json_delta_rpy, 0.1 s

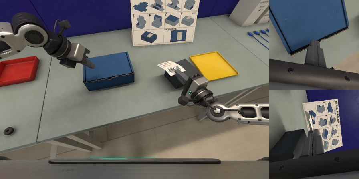R 435 -184 128, 91 39 -12, 11 4 99, 0. L 447 178 161, 31 -36 -88, -33 -91 25, 0. Base. Head 0 57. Camera 110 0 504, 54 0 -84, 0 -100 0

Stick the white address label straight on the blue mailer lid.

{"right": {"position": {"x": 4.0, "y": 24.2, "z": 0.8}, "rotation": {"roll": 0.0, "pitch": -0.1, "yaw": -0.5}}}
